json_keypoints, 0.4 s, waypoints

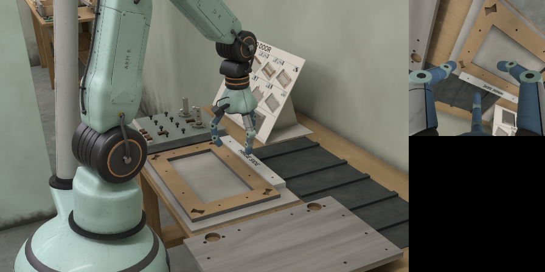R 318 98 154, 0 0 -100, 1 100 0, 84, tips 0 -50 147, 43 25 147, -44 25 147. Base. Camera -206 -937 699, 35 84 -41, 91 -41 -5
{"arm": {"points": [318.1, 98.0, 274.2, 317.5, 45.8, 154.1, 318.7, 150.3, 154.2], "thumb": [0.0, -50.4, 146.5], "index": [43.1, 25.1, 146.5], "middle": [-43.7, 25.2, 146.7]}, "base": [0.0, 0.0, 0.000]}

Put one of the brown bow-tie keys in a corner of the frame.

{"arm": {"points": [318.1, 99.3, 274.1, 317.1, 47.2, 154.1, 319.2, 151.5, 154.2], "thumb": [0.0, -50.8, 146.5], "index": [43.1, 25.2, 146.5], "middle": [-44.0, 25.2, 146.7]}, "base": [-8.4, 27.0, 0.000]}
